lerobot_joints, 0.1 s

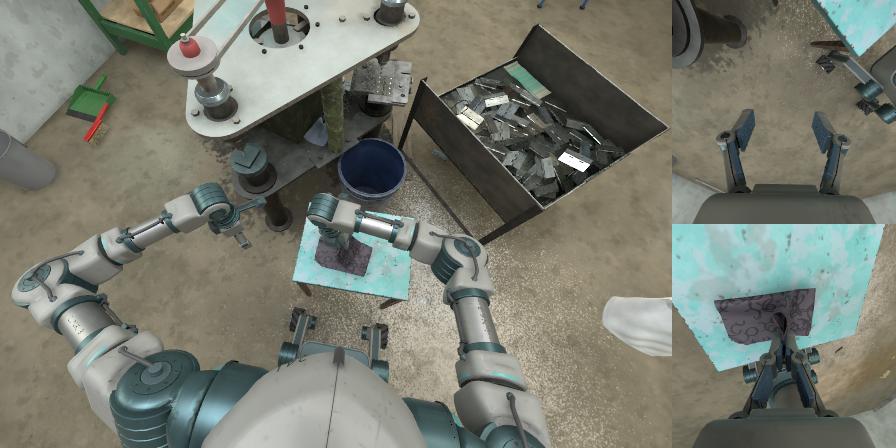R joints 81 4 -88 85 66 -103 86, 461 32 607, -3 -25 -97, -7 -96 25, 2. L joints 59 69 -57 122 71 -89 -3, 425 331 648, 0 0 -100, -78 -62 0, 74. Torso joints 157. Base. Head 10 69. Camera 211 13 1423, 35 6 -93, 17 -98 0
{"right_j1.pos": 81.3, "right_j2.pos": 3.6, "right_j3.pos": -87.9, "right_j4.pos": 85.4, "right_j5.pos": 65.5, "right_j6.pos": -103.2, "right_j7.pos": 85.8, "right_grip.pos": 2, "left_j1.pos": 59.3, "left_j2.pos": 69.5, "left_j3.pos": -56.9, "left_j4.pos": 121.8, "left_j5.pos": 71.4, "left_j6.pos": -88.5, "left_j7.pos": -3.5, "left_grip.pos": 77, "t1.pos": 156.9, "forward.pos": 0.0, "left.pos": 0.0, "turn_left.pos": 0.0, "pan.pos": 10.0, "tilt.pos": 68.8}

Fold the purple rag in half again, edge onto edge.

{"right_j1.pos": 80.5, "right_j2.pos": -2.2, "right_j3.pos": -90.2, "right_j4.pos": 77.5, "right_j5.pos": 63.8, "right_j6.pos": -103.0, "right_j7.pos": 84.5, "right_grip.pos": 0, "left_j1.pos": 59.2, "left_j2.pos": 69.4, "left_j3.pos": -57.0, "left_j4.pos": 121.7, "left_j5.pos": 71.3, "left_j6.pos": -88.5, "left_j7.pos": -3.5, "left_grip.pos": 77, "t1.pos": 157.5, "forward.pos": 0.0, "left.pos": 0.2, "turn_left.pos": 0.0, "pan.pos": 10.0, "tilt.pos": 68.8}
